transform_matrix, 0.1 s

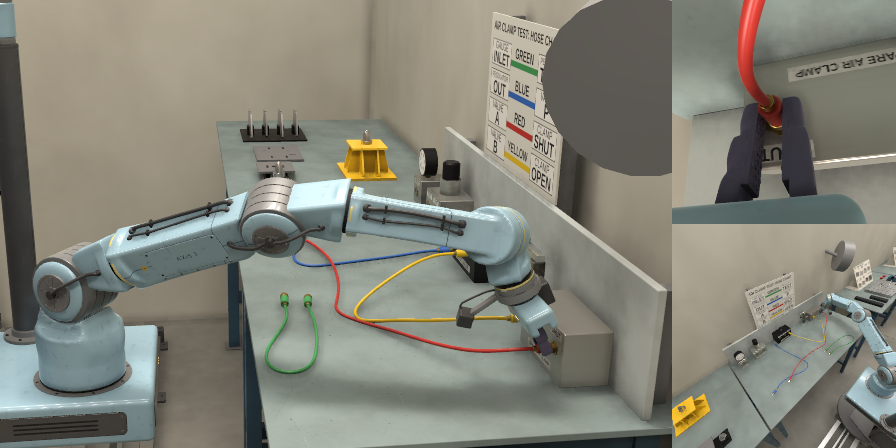R 776 -289 923, 43 -1 -90, 1 100 0, 13. Base. Camera 249 -1554 1519, 15 94 -30, 99 -16 2
matrix: -0.901 0.006 0.434 0.776 0.004 1.000 -0.006 -0.289 -0.434 -0.004 -0.901 0.923; gripper: 0.013
base: 0.000 0.000 0.000

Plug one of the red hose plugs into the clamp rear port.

matrix: -0.891 0.001 0.455 0.784 -0.005 1.000 -0.010 -0.289 -0.454 -0.011 -0.891 0.923; gripper: 0.000
